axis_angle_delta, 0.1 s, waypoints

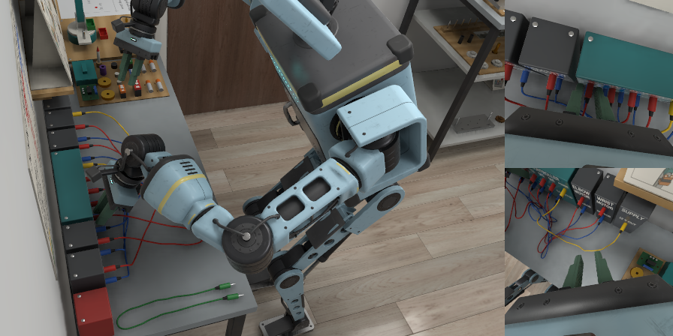R 482 -275 182, 38 34 -86, 67 -74 0, 23. L 615 87 88, 49 3 -87, 2 -100 -3, 23. Base. Camera 668 898 1110, -32 -62 -72, -94 33 13

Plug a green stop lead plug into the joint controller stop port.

right position: 0.0 0.0 0.0
left position: -1.1 0.0 1.6; rotation: 0.03 -1.00 -0.04 0.3
base: 0.0 0.0 0.0
